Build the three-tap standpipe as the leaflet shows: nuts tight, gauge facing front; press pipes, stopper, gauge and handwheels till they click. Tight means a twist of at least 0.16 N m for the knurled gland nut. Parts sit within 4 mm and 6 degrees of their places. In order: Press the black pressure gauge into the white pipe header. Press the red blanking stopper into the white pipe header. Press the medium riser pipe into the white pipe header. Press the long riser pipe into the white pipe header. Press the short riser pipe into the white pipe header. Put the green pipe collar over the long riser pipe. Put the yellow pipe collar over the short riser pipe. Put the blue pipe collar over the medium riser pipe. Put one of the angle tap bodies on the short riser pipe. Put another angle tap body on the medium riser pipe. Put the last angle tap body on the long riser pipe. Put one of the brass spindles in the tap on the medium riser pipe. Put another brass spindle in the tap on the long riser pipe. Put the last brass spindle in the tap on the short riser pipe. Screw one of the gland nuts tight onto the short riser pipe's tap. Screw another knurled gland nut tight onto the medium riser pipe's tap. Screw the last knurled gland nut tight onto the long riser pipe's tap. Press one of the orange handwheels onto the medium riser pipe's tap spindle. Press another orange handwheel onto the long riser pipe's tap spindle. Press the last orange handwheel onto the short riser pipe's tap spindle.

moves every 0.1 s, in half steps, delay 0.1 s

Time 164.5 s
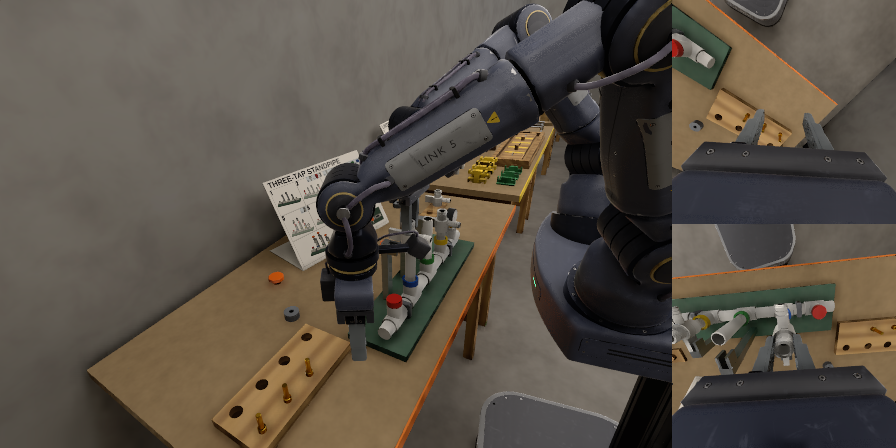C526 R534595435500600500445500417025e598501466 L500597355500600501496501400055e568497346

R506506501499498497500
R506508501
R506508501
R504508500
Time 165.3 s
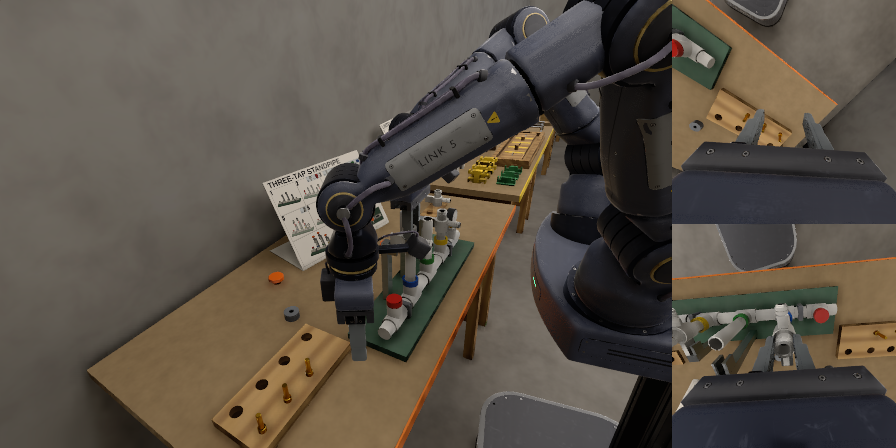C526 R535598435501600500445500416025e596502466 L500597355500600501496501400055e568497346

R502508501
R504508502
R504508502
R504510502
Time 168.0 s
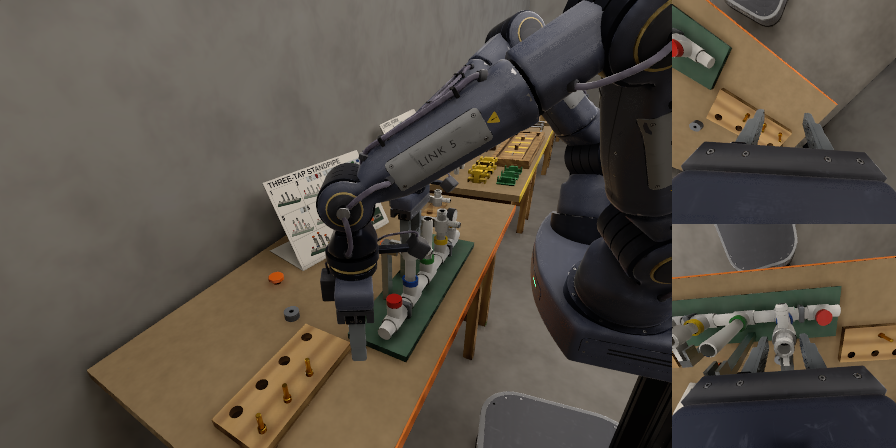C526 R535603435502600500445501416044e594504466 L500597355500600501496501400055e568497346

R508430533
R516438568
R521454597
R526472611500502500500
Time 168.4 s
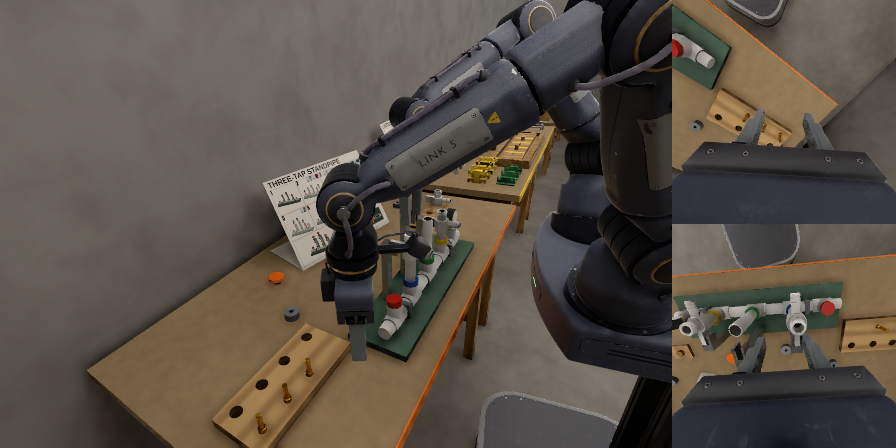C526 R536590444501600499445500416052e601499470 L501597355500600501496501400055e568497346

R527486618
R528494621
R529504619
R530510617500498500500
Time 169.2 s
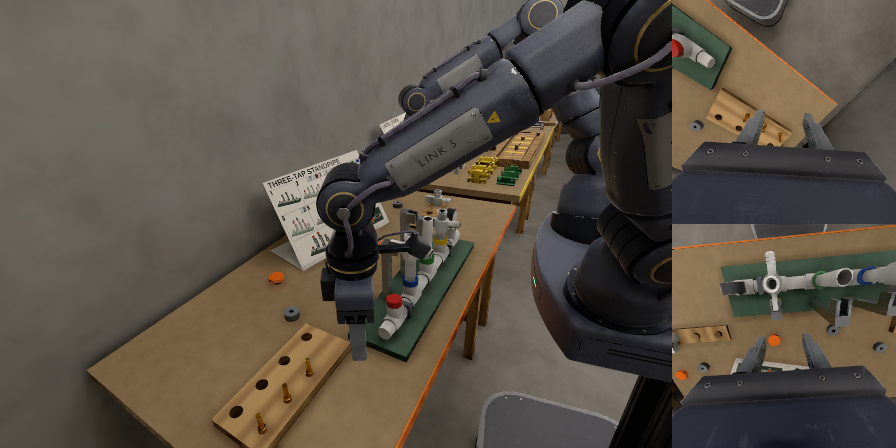C526 R547592492501600499445500416052e616496490 L501597355500600501496501400055e568497346

R535528611
R538530614
R541530611
R544528611
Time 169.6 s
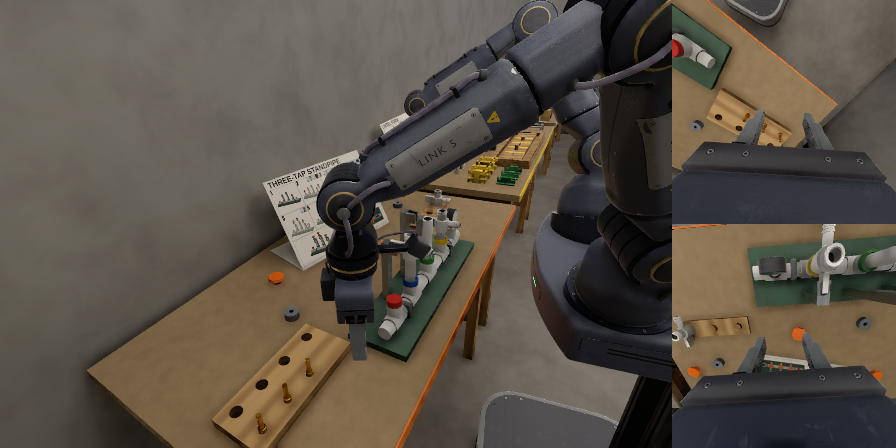C526 R554598515501600500446500416052e619498498 L501596355500600501496501400055e568497346

R544526606
R546526605
R546526601
R548526597
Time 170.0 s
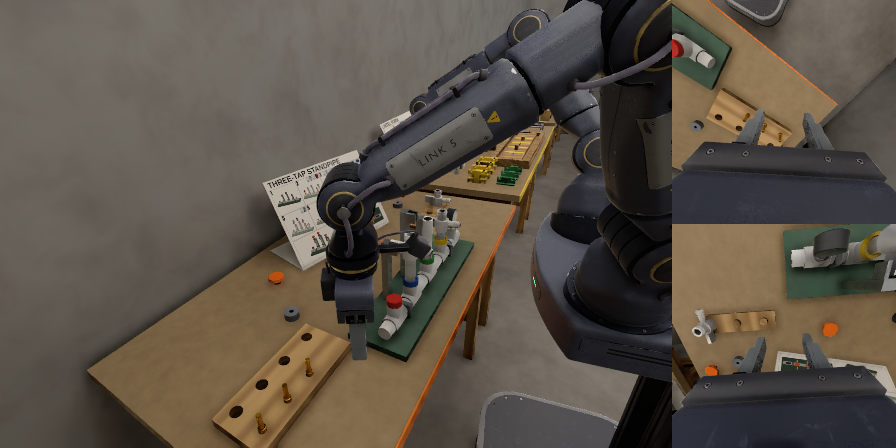C526 R563604537501600499446500416052e621502505 L501596355500600501496501400055e568497346

R550526598
R552524599
R555526601
R558528600501502503500
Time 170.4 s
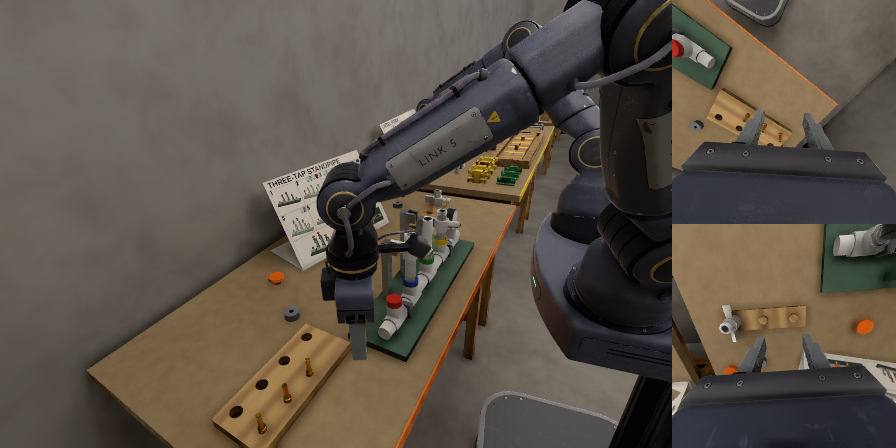C526 R573609557501600499446500416052e623507513 L501596355500600501496501400055e568497346

R557536597
R555540596502502501500
R550550589
R542558574
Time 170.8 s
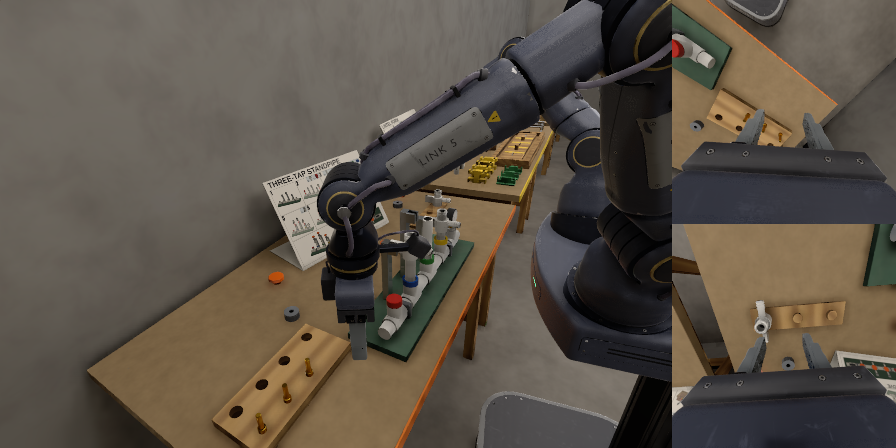C526 R585617577500600500445500416052e625516523 L501596355500600501496501400055e568497346

R527562549
R512554521
R504534506
R502512501
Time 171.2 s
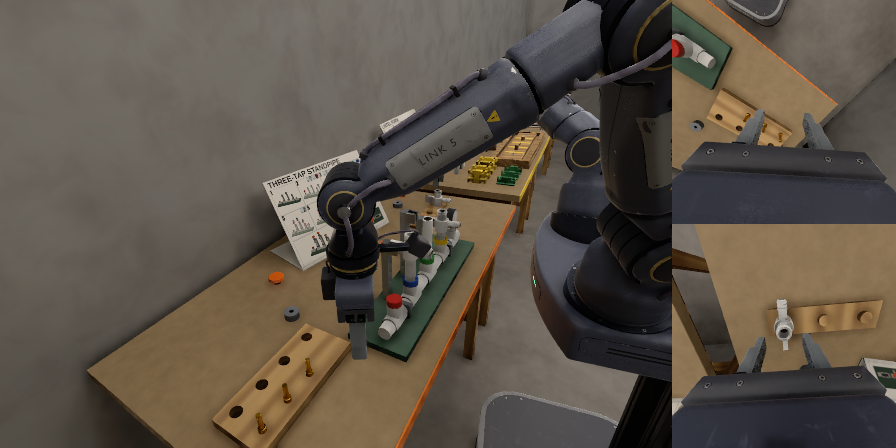C526 R590629586500600500445500416052e625527530 L501596355500600500496500400055e568497346

hold
hold
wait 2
R499496497
R500496496
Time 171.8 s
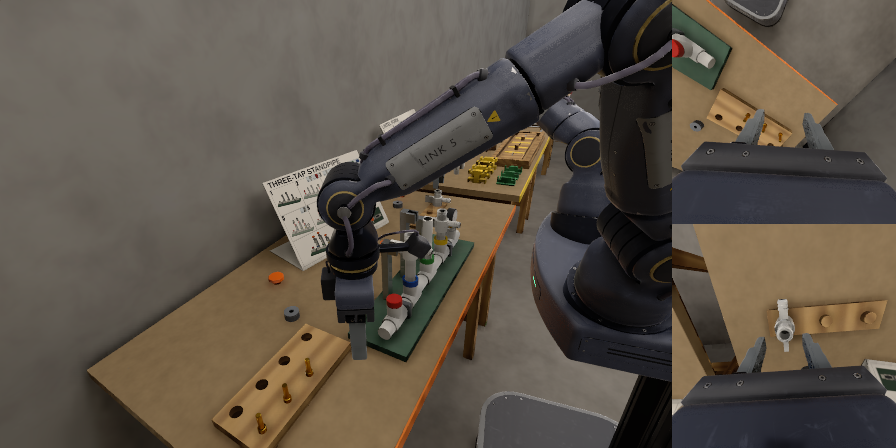C526 R590630586500600500445500416052e625528531 L501596355500600500496500400055e568497346

hold
hold
hold
R503522499
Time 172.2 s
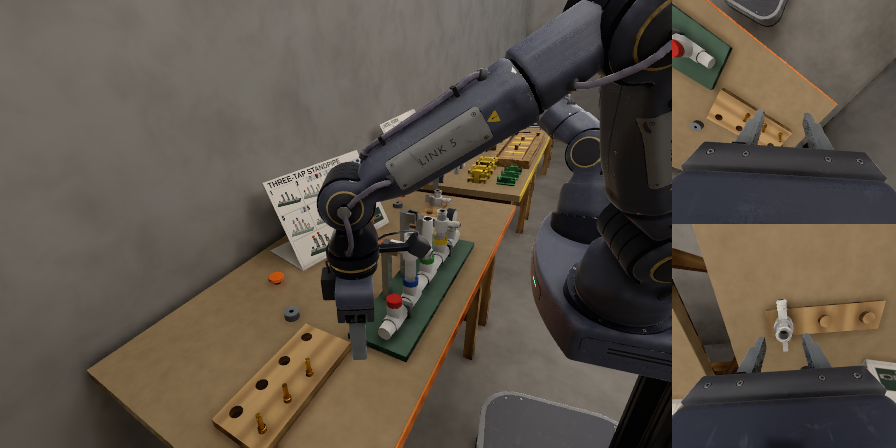C526 R589630586500600500445500416052e625528531 L501596355500600500496500400055e568497346

R503546499
R503556499
R503542499
R503524499
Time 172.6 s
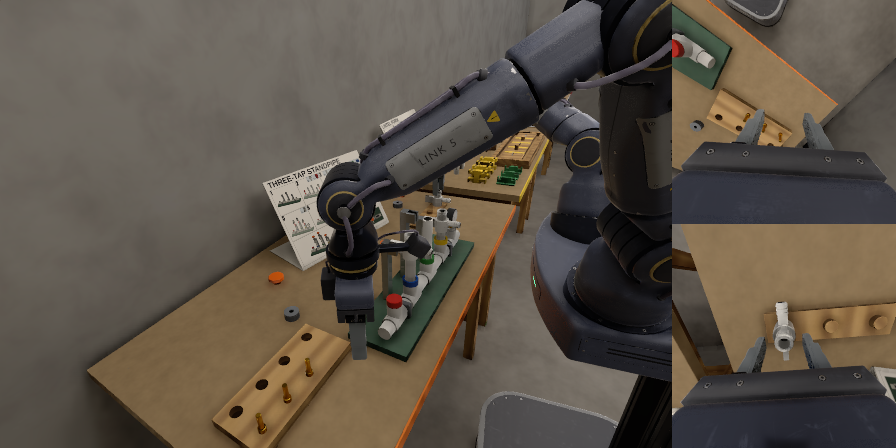C526 R590638586500600500445500416052e624532532 L501596355500600500496500400055e568497346

R501508498
R501500498
R501498498500500500464
hold
R501498498
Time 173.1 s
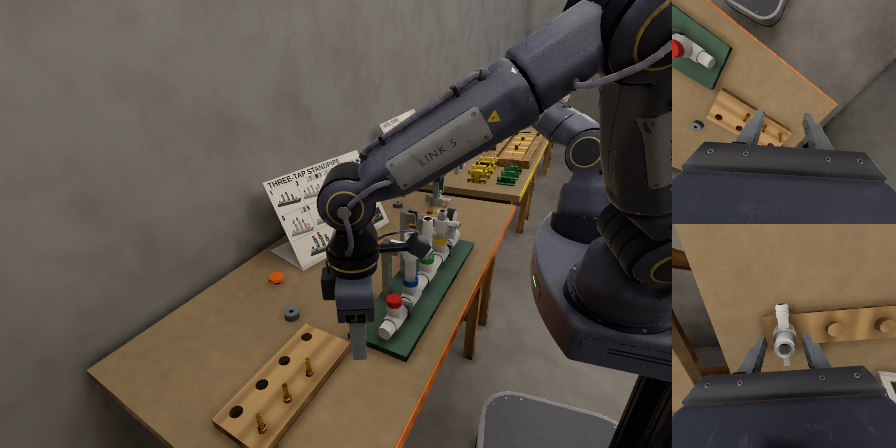C526 R590640586500600500445500416052e623534533 L501596355500600500496500400055e568497346

hold
hold
hold
hold
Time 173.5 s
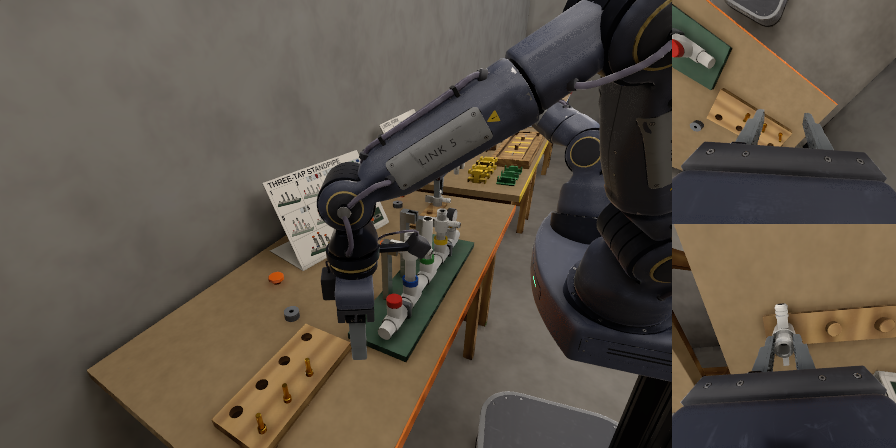C526 R590640586500600500445500416025e623534533 L501596355500600500496500400055e568497346

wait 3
R501474498
R499446493
R488422474e513446478
R481414453e512434466
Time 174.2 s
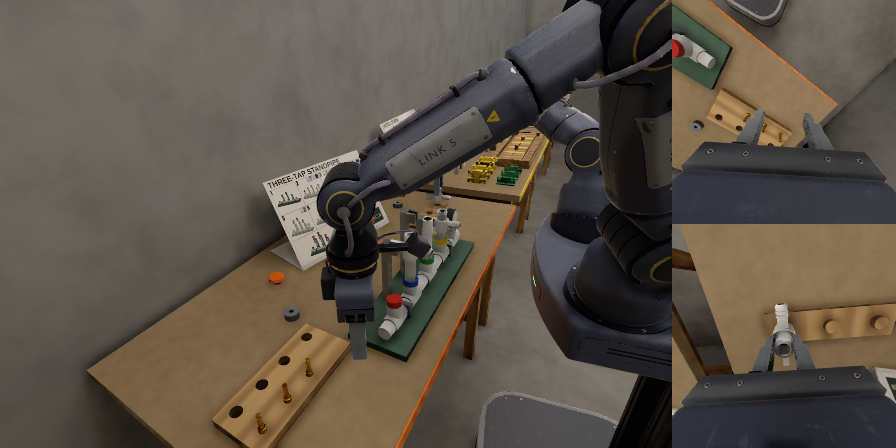C526 R589636586500600500445500416025e624531532 L501596355500600500496500400055e568497346

R474414431500498500500
R473426420
R467432413500498500500
R465438412
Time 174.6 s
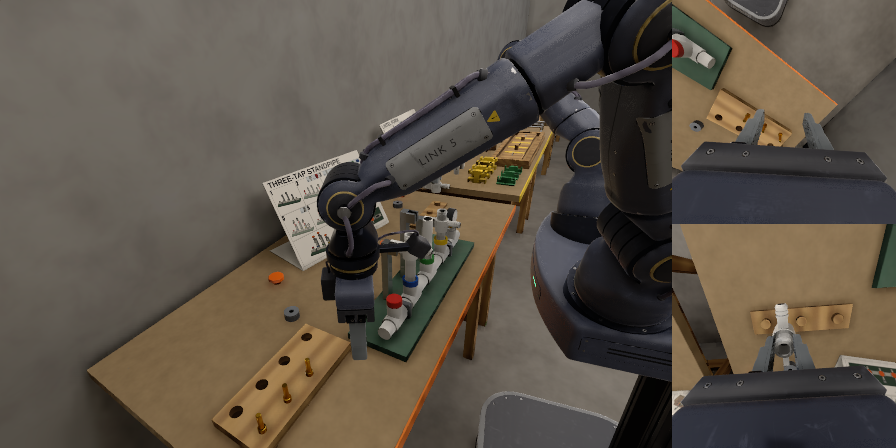C526 R584619573500600501446500416025e626516523 L501596355500600500496500400055e568497346

R464442409498498499500
R467444408
R467446408
R466448405
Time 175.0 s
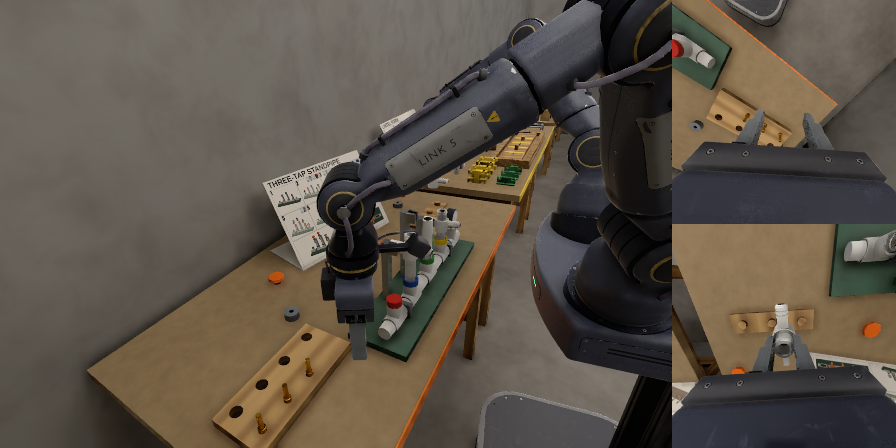C526 R577607555500600500447501415025e627505513 L501596355500600500496500400055e568497346

R467454404
R465454403
R463454404
R461454403
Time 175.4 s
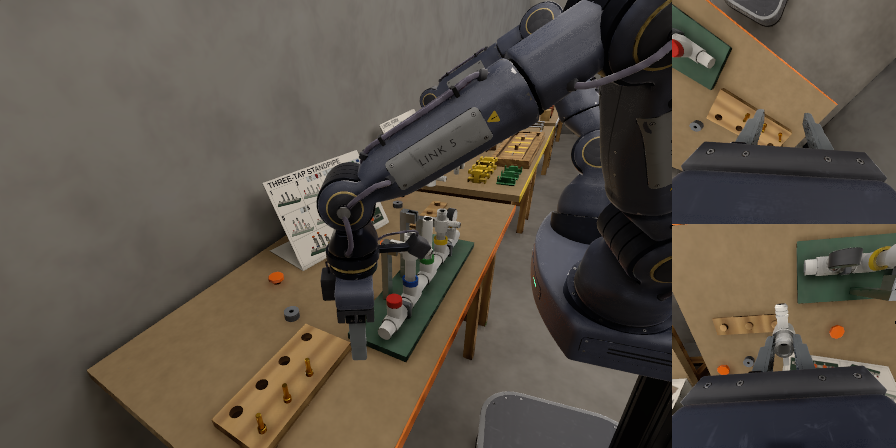C526 R569598536500600500447500415025e629498504 L501596355500600500496500400055e568497346

R463456404
R467458404
R471460401499502502500
R474464403
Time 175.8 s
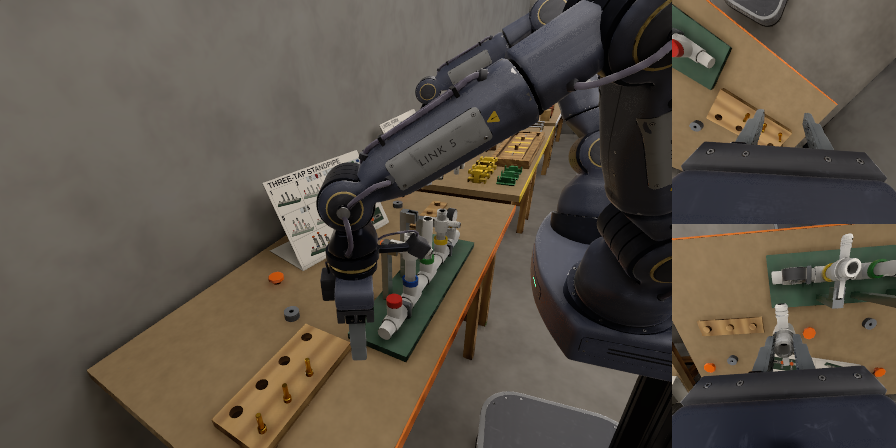C526 R561588516500600500447500415025e629494497 L501596355500600500496500400055e568497346

R474466398
R475468392
R478472391
R482474391
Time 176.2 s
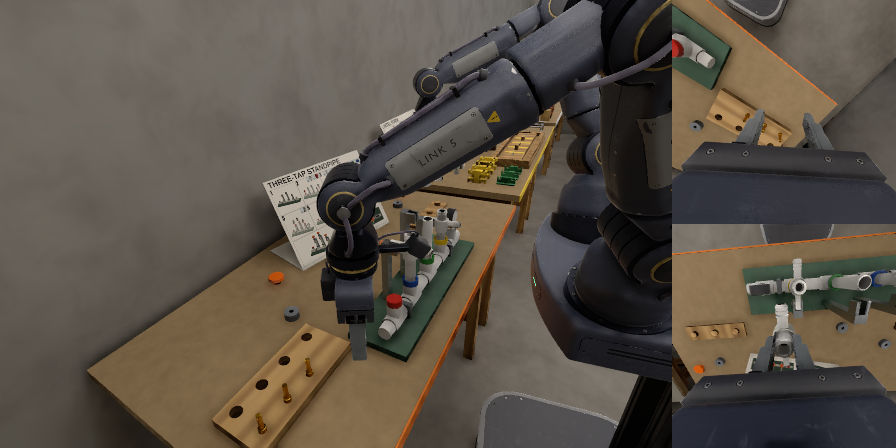C526 R555582495500600500446500416025e628492492 L501596355500600500496500400055e568497346

R488480394500502500500
R488486392
R489504395
R490522406
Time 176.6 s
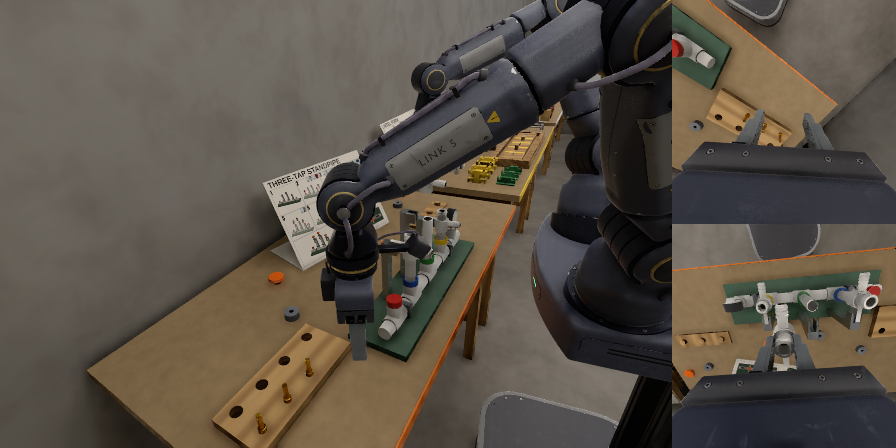C526 R551578472500600501445501417025e624491485 L501596355500600501496501400055e568497346

R496540440
R499546475
R502532496
hold
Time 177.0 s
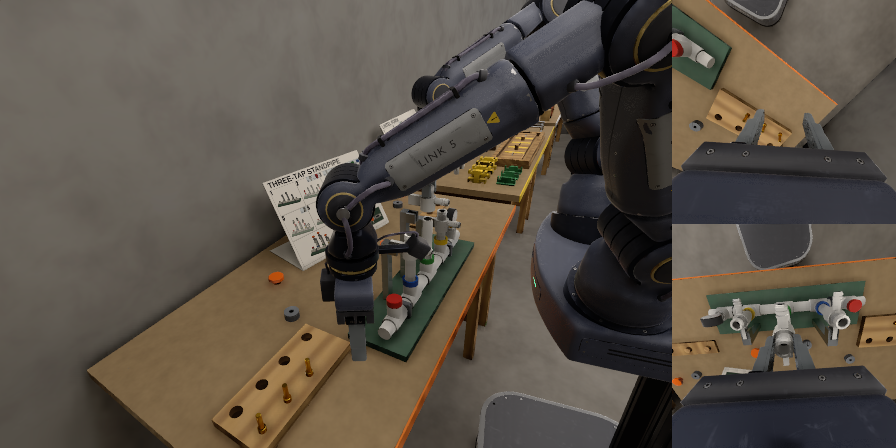C526 R550585458500600501445501416025e617492481 L500597355500600501496501400055e568497346

hold
hold
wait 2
R504500502
R503500504
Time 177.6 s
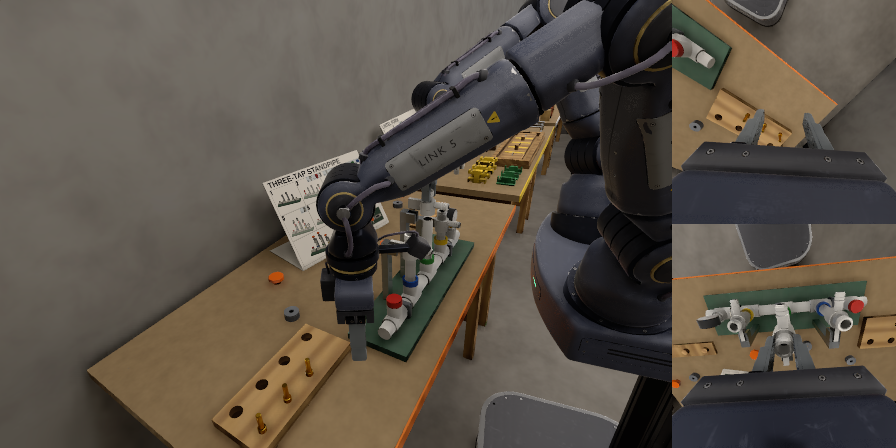C526 R550586458500600500445500416025e616492481 L501597355500600501496501400055e568497346

hold
hold
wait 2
R504500500498500499500
R505502498
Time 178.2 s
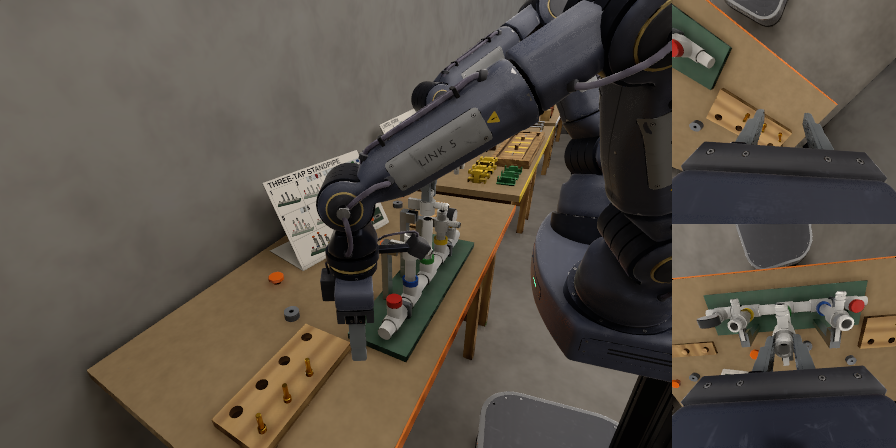C526 R550586459500600500445500416025e616492481 L501597355500600501496501400055e568497346

R504504497499500497500
R504506497
R503506499
R502508501
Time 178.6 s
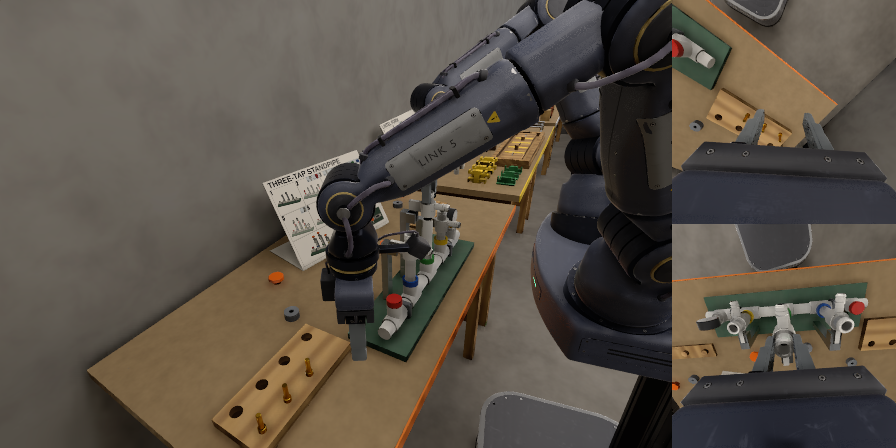C526 R550587458502600499445500416025e615493481 L501597355500600501496501400055e568497346

R502508501
R502508501
R504508502
R504508502
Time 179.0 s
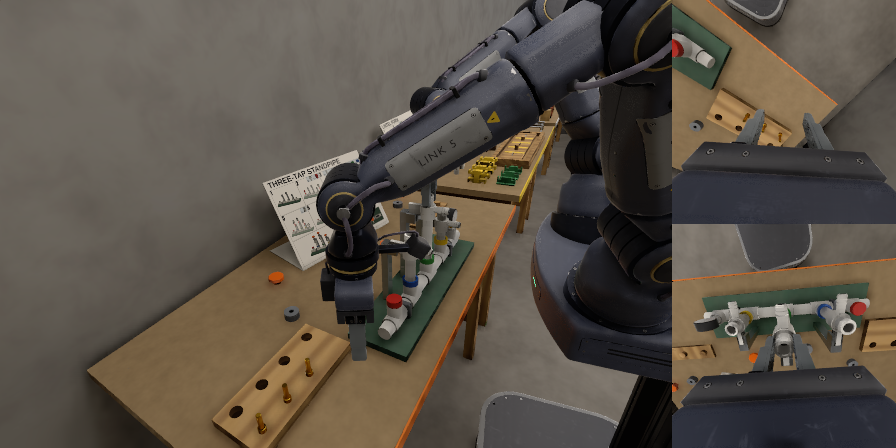C526 R550589458502600500445500416025e614493481 L501597355500600501496501400055e568497346

R502508501
R502510501
R502510501
R504510500
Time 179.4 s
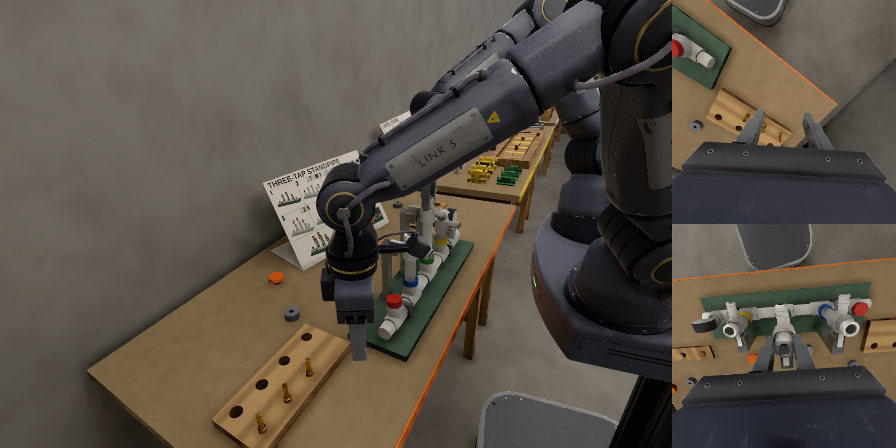C526 R550592458502600499445500416025e614494481 L501597355500600501496501400055e568497346

R503510499
R503510499
R503510499
R504510502
